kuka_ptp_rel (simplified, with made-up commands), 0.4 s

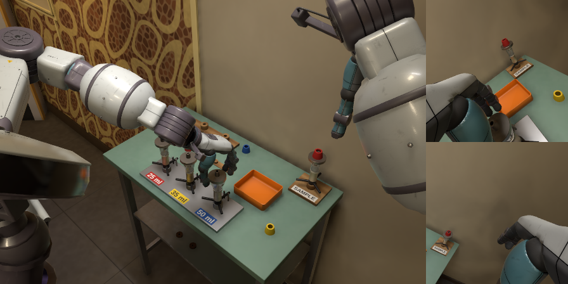R joints 114 36 -46 107 66 -116 54, 678 -143 545, 0 0 -100, 100 0 0, 119, tips 21 -13 152, 30 130 154, 6 130 155. L joints 134 60 -122 128 52 -60 80, 640 216 155, -1 -1 -100, -100 2 1, 64, tips 22 -16 153, 34 -100 155, 9 -101 154. Torso joints 478. Base. Camera 120 -386 934, 50 59 -63, 75 -66 -2

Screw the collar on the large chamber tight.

R: PTP_REL {A1 -0.34, A2 0.09, A3 -0.08, A4 0.15, A5 -0.04, A6 0.14, A7 0.07}
L: PTP_REL {A1 -3.57, A2 -11.67, A3 3.81, A4 -4.06, A5 9.71, A6 -27.87, A7 41.53}
L: GRIP(64.2)
SET_torso({t1 1.7})
